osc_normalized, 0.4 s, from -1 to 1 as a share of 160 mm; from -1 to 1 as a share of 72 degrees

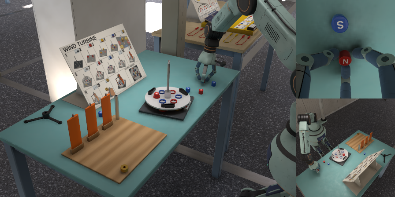R 455 -372 20, 9 9 -99, 71 69 12, 27, tips 0 -21 147, 19 11 147, -19 11 146. Base. Camera -2 970 713, 44 -75 -50, -86 -50 0

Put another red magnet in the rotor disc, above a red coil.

[0.000, 0.000, 0.000, 0.000, 0.000, 0.000, 0.80, 0.000, 0.032, 0.000, -0.033, -0.017, 0.001, 0.016, -0.011, 0.002, 0.000, 0.000, 0.000]
